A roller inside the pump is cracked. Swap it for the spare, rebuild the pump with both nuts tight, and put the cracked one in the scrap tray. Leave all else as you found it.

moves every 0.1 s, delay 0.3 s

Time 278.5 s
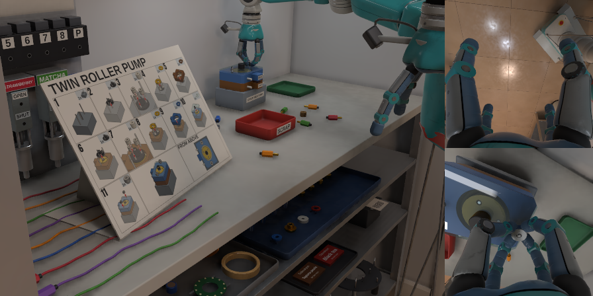C522 R523587659500600500587500550013t500487621i514500621m500514621r487500621e586529624 L567555409501600500482500598126t500573623i573500623m500427623r427500623e615529363

Rt500494501i507500501m500506500r493500500
Rt500494502i507500502m500507501r491500501
Rt500495502i506500502m500506502r490500502
Rt500495503i505500502r492500503
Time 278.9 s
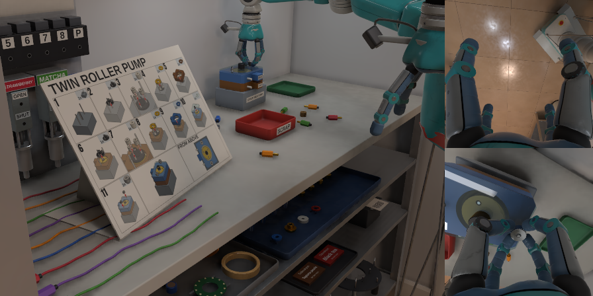C522 R523587659500600500587500549021t500483620i516500621m500517621r483500621e586529624 L567555409501600500482500598126t500573623i573500623m500427623r427500623e615529363

Rt500495502i505500502r494500502
Rt500495502r495500502
Rt500495502i504500501
R500500500m500501500r496500502
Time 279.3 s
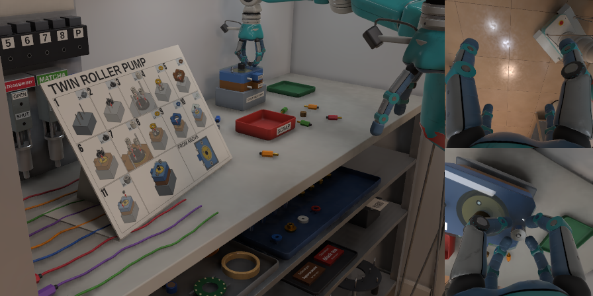C522 R523587659500600500587500549031t500478622i522500622m500523623r476500622e586529624 L567555409501600500482500598126t500573623i573500623m500427623r427500623e615529363

R500491500i503500501
R500481499500499500500i500500501r498500501
R500476497500496500500t500501500i498500500r502500500
R499477492500491500500t500502499r504500499
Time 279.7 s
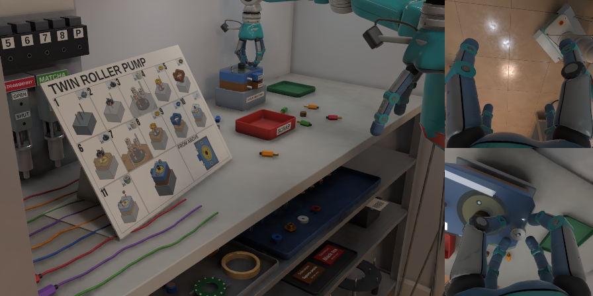C522 R523586659500600500587500549036t500474624i526500624m500524623r472500624e586529624 L567555409501600500482500598126t500573623i573500623m500427623r427500623e615529363

R493485480500478500500
R488492468500464500500
R486496460500456500500e499492497
R485500457500452499500e496494494
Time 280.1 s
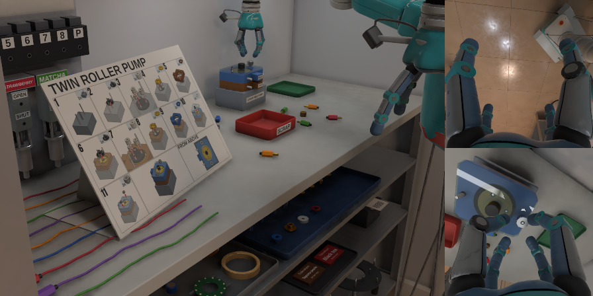C522 R521578654500600500577500564036t500475624i525500624m500524623r474500624e586525624 L567555409501600500482500598126t500573623i573500623m500427623r427500623e615529363

R485504456500451499500e493497493
R485506457500451500500e491499493
R485507457499451500500e488500491
R484508456499452500500
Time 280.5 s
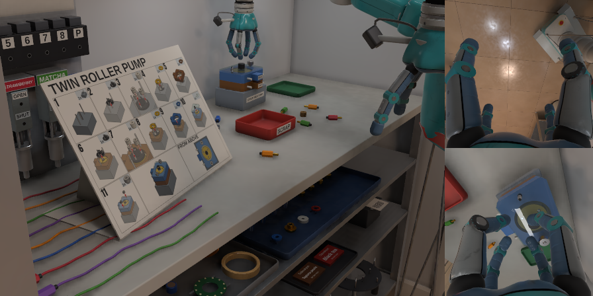C522 R514578636500600500517500598035t500475623i524500624m500524623r475500623e585523621 L567555409501600500482500598126t500573623i573500623m500427623r427500623e615529363

R484511457500452500500
R485513457500451500500
R485515456499451500500
R485517456499451500500e480508482
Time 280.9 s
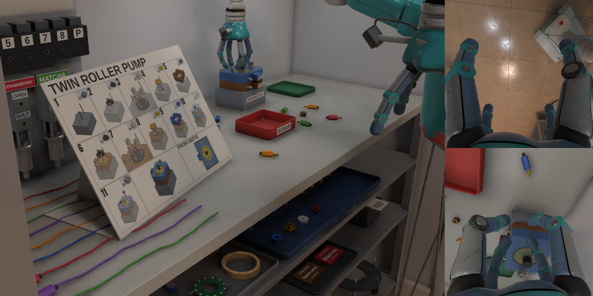C522 R507582617500600500447500585035t500475623i524500624m500524623r475500623e579524617 L567555409501600500482500598126t500573623i573500623m500427623r427500623e615529363

R485521457500451500500e478509479
R485524458500452500500e479513478
R487530463500458500500e481518480
R490534469500465500500e484520482
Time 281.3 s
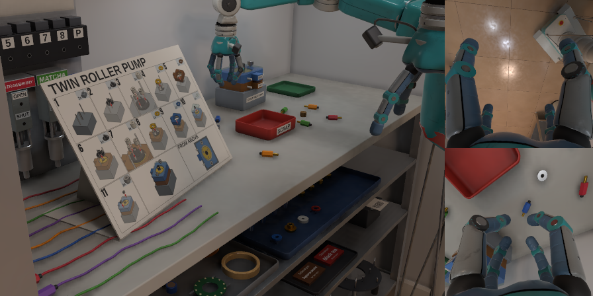C522 R500590598500600500404500526035t500475623i524500624m500524623r475500623e571528609 L567555409501600500482500598126t500573623i573500623m500427623r427500623e615529363

R494529481500478500500e488518487
R498522491500489500500e493514493
R500511497e498507498
R501503500e500502500
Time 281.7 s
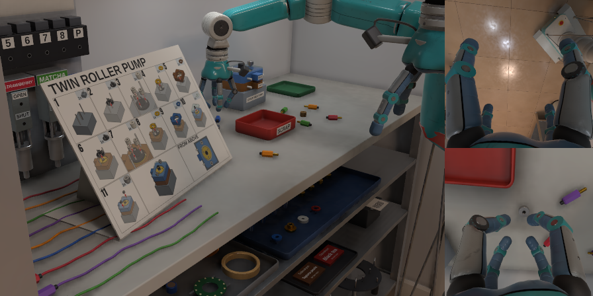C522 R495604585500600500403501476035t500475623i524500624m500524623r475500623e564536601 L567555409501600500482500598126t500573623i573500623m500427623r427500623e615529363

Re500500500
hold
R501500501
R501504500
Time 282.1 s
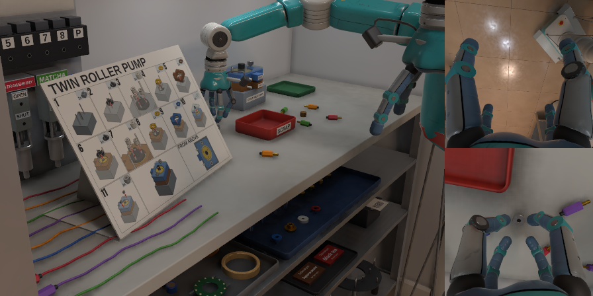C522 R495607584500600500404500473035t500475623i524500624m500524623r475500623e563537601 L567554409501600500482500598126t500573623i573500623m500427623r427500623e615529363

R501509500
R501512499
R501514500
R501512500
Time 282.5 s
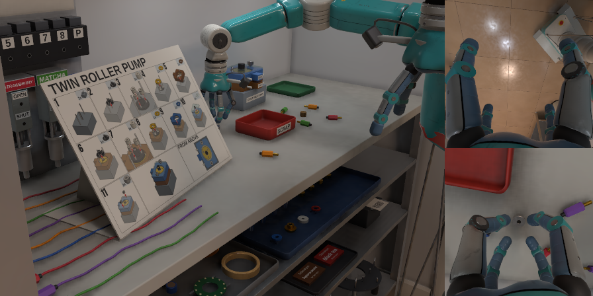C522 R495610584500600500404500473035t500475623i524500624m500524623r475500623e563538601 L567555409501600500482500598126t500573623i573500623m500427623r427500623e615529363

R501509500
R501505500
hold
hold
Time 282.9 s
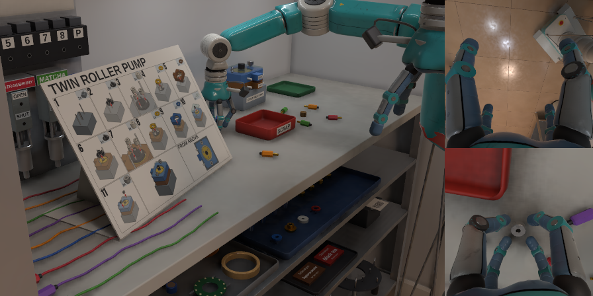C522 R495615584500600500404500473035t500475623i524500624m500524623r475500623e562542600 L567555409501600500482500598126t500573623i573500623m500427623r427500623e615529363

Rt500508500i491500500m500493501r508500500
Ri494500499m500494500r507500499
Rt500508497i489500496m500490496r511500496
Rt500514493i479500490m500480490r520500490
Rt500517490i474500485m500475485r525500485
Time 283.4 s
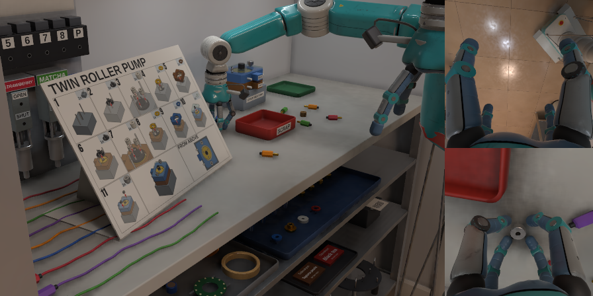C522 R495616584500600500404500473026t500481624i520500624m500520624r480500623e562542600 L567555409501600500482500598126t500573623i573500623m500427623r427500623e615529363

Rt500499500i500500501m500501501r500500501
Rt500505498i491500496m500493497r509500496
Rt500512494i482500489m500484491r518500490
Rt500514492i479500486m500480488r521500487
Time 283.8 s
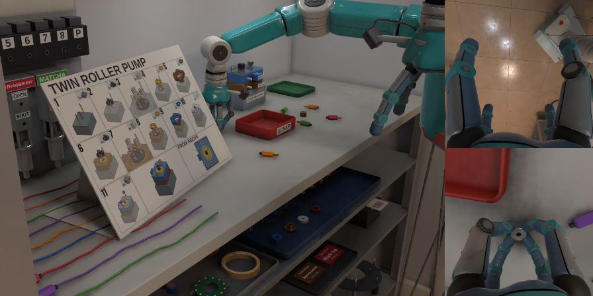C522 R495616584500600500404500473015t500486621i514500621m500514621r486500621e562542600 L567555409501600500482500598126t500573623i573500623m500427623r427500623e615529363

hold
hold
R501492501499499500500i480500488
R501484502499497500500
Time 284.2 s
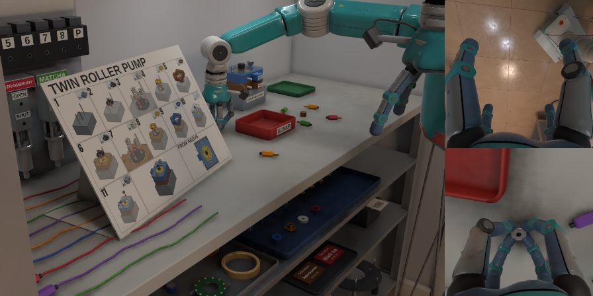C522 R495616584500600500404500473014t500486621i513500621m500514621r486500621e562542600 L567555409501600500482500598126t500573623i573500623m500427623r427500623e615529363

R503477510500488500500
R505472519500476500500e509484511
R507469528500466500500
R508468533500459500500
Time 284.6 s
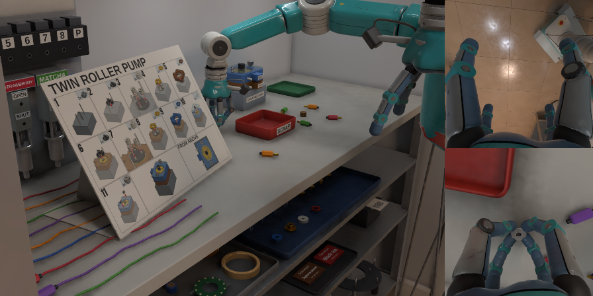C522 R495611586500600500406500465014t500486621i513500621m500514621r486500621e563539602 L567555409501600500482500598126t500573623i573500623m500427623r427500623e615529363

R509470535500456500500
R509471535500455500500
R509473535500455500500
R509474536500455500500e511492511
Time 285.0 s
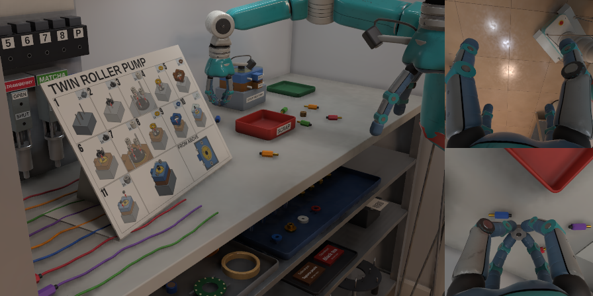C522 R498598599500600500441500419014t500486621i513500621m500514621r486500621e569534609 L567555409501600500482500598126t500573623i573500623m500427623r427500623e615529363

R509475536500455500500e509493509
R509476535500455500500e508494507
R509479535501454500500e506496506
R509480535501455500500e503496504
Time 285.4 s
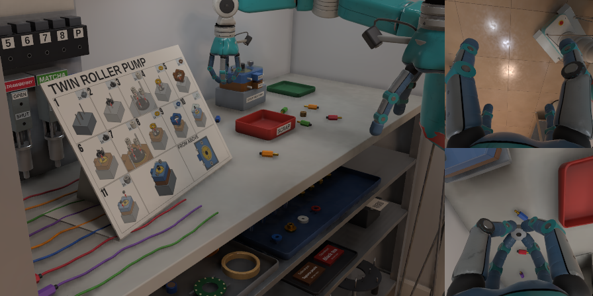C522 R502587615500600499504499400014t500486621i513500621m500514621r486500621e574531614 L567555409501600500482500598126t500573623i573500623m500427623r427500623e615529363

R509482535500456499500
R508486532500458499500
R507494524500467500500
R505501516500479500500
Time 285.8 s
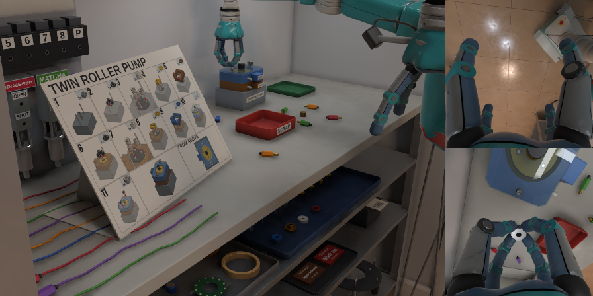C522 R506579630500600500565500424014t500486621i513500621m500514621r486500621e576529616 L567555409501600500482500598126t500573623i573500623m500427623r427500623e615529363

R503502508500490500500
hold
hold
hold
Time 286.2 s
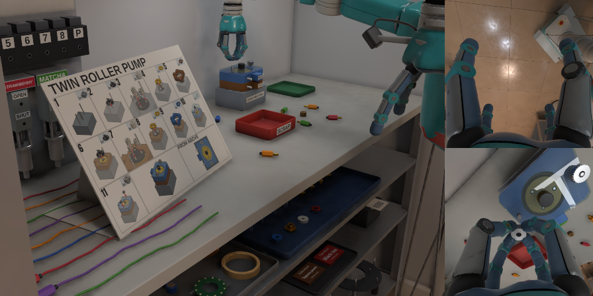C522 R508578638500600500587500451014t500486621i513500621m500514621r486500621e576531616 L567555409501600500482500598126t500573623i573500623m500427623r427500623e615529363

R500505501
R500512502t500512494i480500487
R500511501501499500500
R501506501
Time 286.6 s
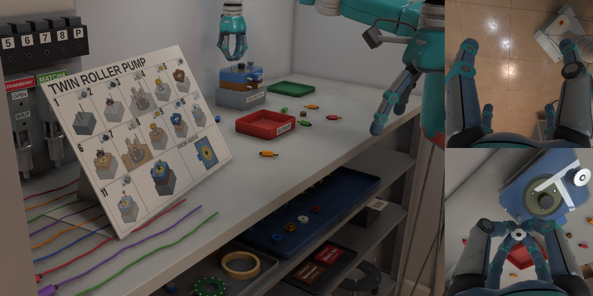C522 R507579638500600500587500451014t500486621i513500621m500514621r486500621e576531616 L567555409501600500482500598126t500573623i573500623m500427623r427500623e615529363

R502504500
R501504500
hold
hold
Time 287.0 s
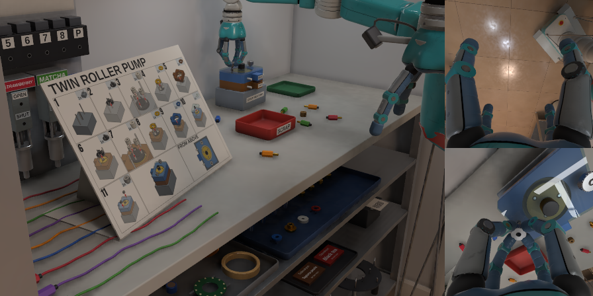C522 R507583638500600501588500452014t500486621i513500621m500513621r486500621e577533617 L567555409501600500482500598126t500573623i573500623m500427623r427500623e615529363

hold
R500503500
R500506500
R500505501
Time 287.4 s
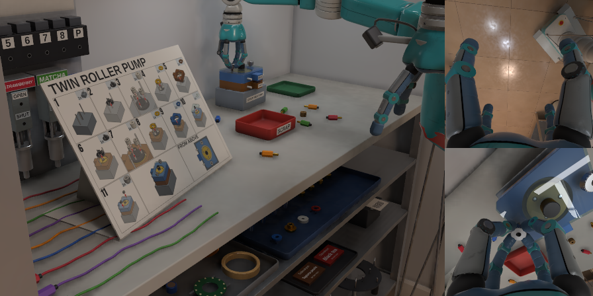C522 R507584638500600501588500452014t500486622i513500621m500514621r486500621e577533617 L567555409501600500482500598126t500573623i573500623m500427623r427500623e615529363

hold
hold
hold
R500500501500523501500
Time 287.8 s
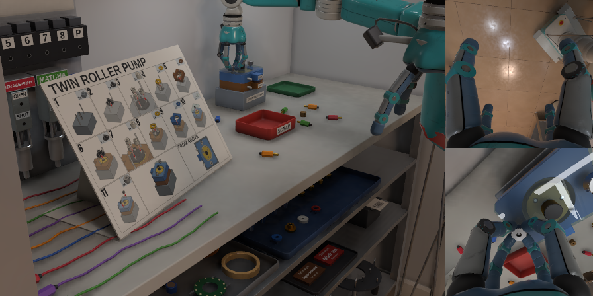C522 R508586638500600501588500452014t500487621i513500621m500514621r486500621e577534618 L567555409501600500482500598126t500573623i573500623m500427623r427500623e615529363

R500500500500545501500
R500500500500553500500e499498498
R500500500500554500500
R500500500500555501500
R501500500500554501500
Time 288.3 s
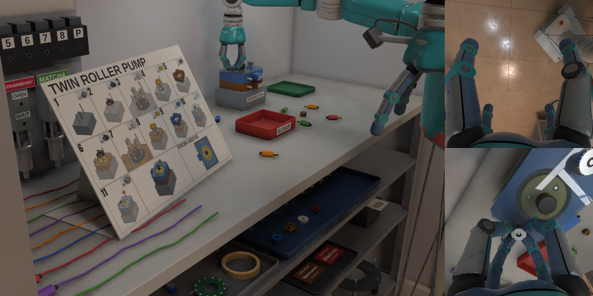C522 R508586638500600500560501420014t500486621i513500621m500514621r486500621e577533618 L567555409501600500482500598126t500573623i573500623m500427623r427500623e615529363

R501500500500554500500e499498499
R500500500500554500500
R500500500500555500500
R501500500500554501500t500512492m499482489
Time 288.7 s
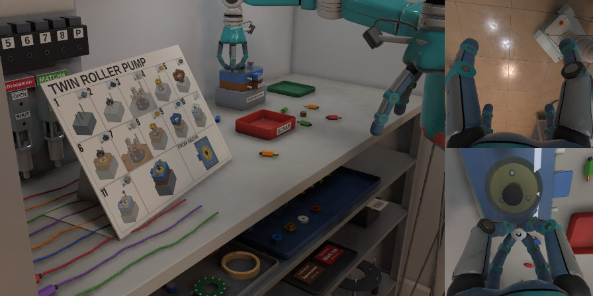C522 R508586638499600500484500401014t500486621i513500621m500514621r486500621e577533618 L567555409501600500482500598126t500573623i573500623m500427623r427500623e615529363

R500500500500553501500e500498500
R500500500500553500500
R500500500500554500500
R500500500500554501500e500497499
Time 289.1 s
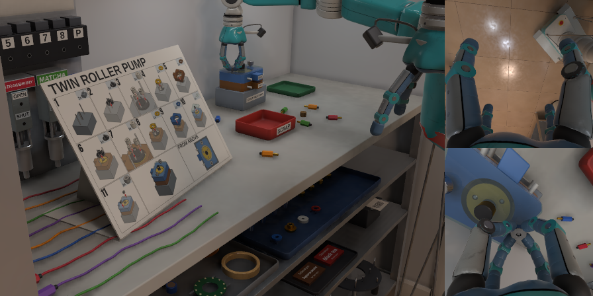C522 R508586638499600501418500443014t500486621i513500621m500513621r486500621e577532618 L567555409501600500482500598126t500573623i573500623m500427623r427500623e615529363

R500500500500554501500
R500499500500554501500
R500500500500554500500
R500500500500553500500e499497497
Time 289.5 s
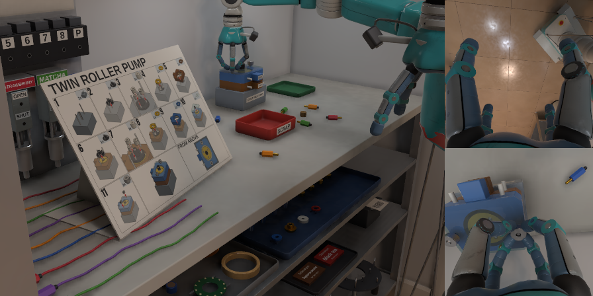C522 R508586638500600501402500520014t500486621i513500621m500513620r486500621e577531617 L567555409501600500482500598126t500573623i573500623m500427623r427500623e615529363

R500499500500554501500
R500499500500554501500t500512494i480499488m499482490r521499487
R500499500500554501500
R500499500500554500500
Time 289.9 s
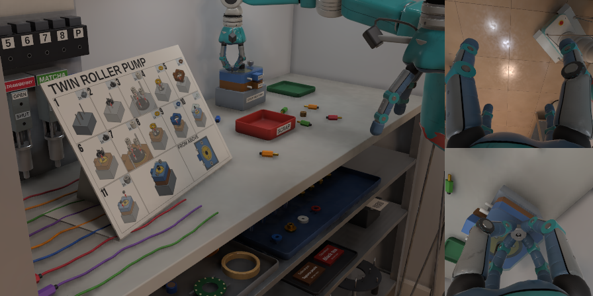C522 R507586638500600500447500585014t500486621i513500621m500513620r486500621e576530617 L567554409501600500482500598126t500573623i573500623m500427623r427500623e615529363

R499499500500553500500
R499500500500554501500e500497498
R500500500501554501500
R500499501500554501500t500509495i485499491m499486492r516499490
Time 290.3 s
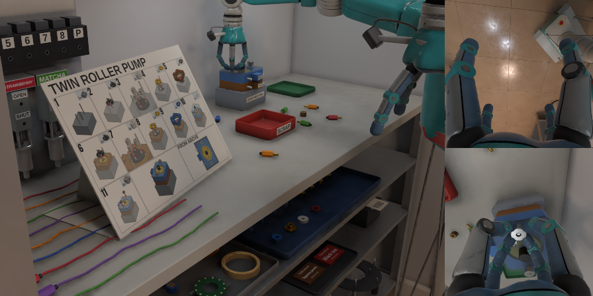C522 R507586638500600500525500597014t500486621i513500621m500514621r486500621e576531616 L567555409501600500482500598126t500573623i573500623m500427623r427500623e615529363

R500499501500553501500t500503499i494500498m500495498r506500498
R500500501500550500500t500499500i501500500m500501500r499500500e498497496
R500500501500531500500t500498500i502500500m500502500r498500500
R500500500500511500500t500497500i503500500m500503500r497500500
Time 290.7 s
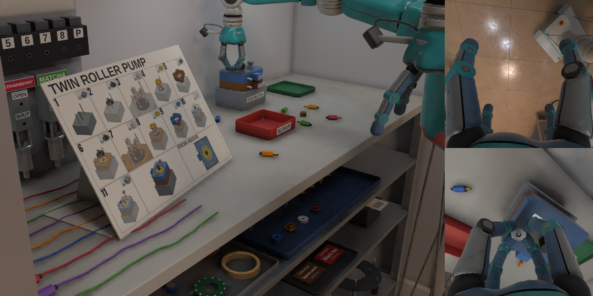C522 R508586638500600500587500549014t500486621i513500621m500514621r486500621e576529616 L567555409501600500482500598126t500573623i573500623m500427623r427500623e615529363

Rt500496500i504500500m500503500r497500500
Rt500494501i507500501m500506501r494500501
R501498501500496500500t500494501m500506501
R501498501500478500500i505500501r496500501
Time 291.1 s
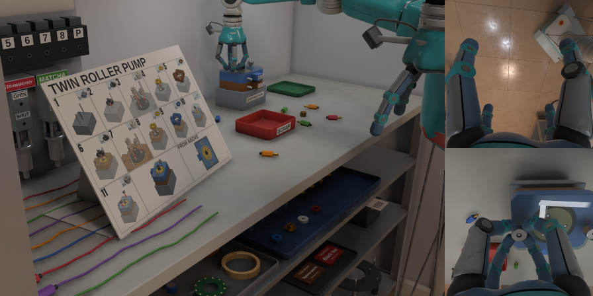C522 R507587638500600500599500514020t500483622i516500621m500517621r483500621e576529615 L567555409501600500482500598126t500573623i573500623m500427623r427500623e615529363

R501499500500458500500t500497501i503500501m500503501r497500501
R501499500500449500500
R501498500500447500500
R501498501500447500500i501500500
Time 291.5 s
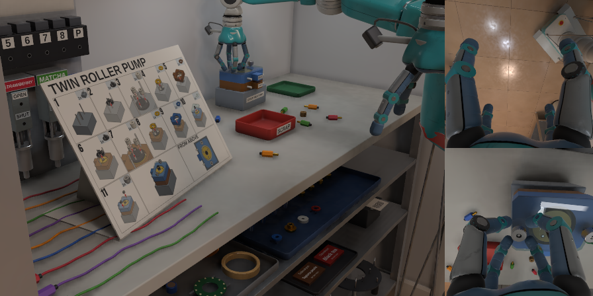C522 R507587638500600500593500536032t500477623i522500622m500523622r478500622e576529616 L567555409501600500482500598126t500573623i573500623m500427623r427500623e615529363

R501498500500447499500
R501499500500447499500e499499498
R501498500500446500500
R501497500500447500500
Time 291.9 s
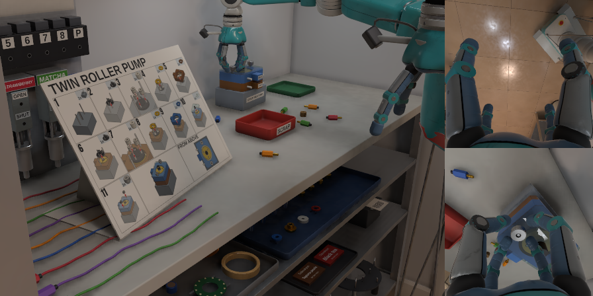C522 R507586638500600500540500592034t500476623i524500623m500524623r476500623e576531616 L567555409501600500482500598126t500573623i573500623m500427623r427500623e615529363

R501499500500447500500
R501499500499447500500
R501498500500447499500
R501498500500447499500e499500498
